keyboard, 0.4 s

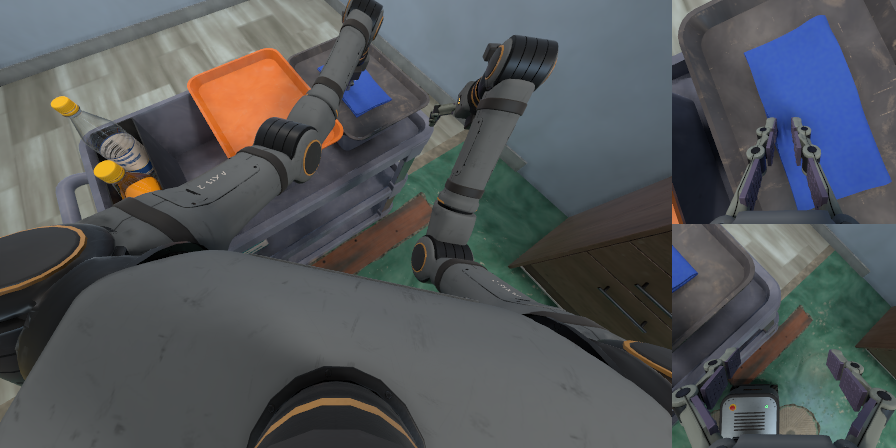R 295 425 423, 14 90 42, 98 -5 -21, 106. L 20 477 634, -15 90 40, 98 6 21, 19. Camera 1355, 0 93 36, 100 0 0

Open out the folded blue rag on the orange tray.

L> r5 x9
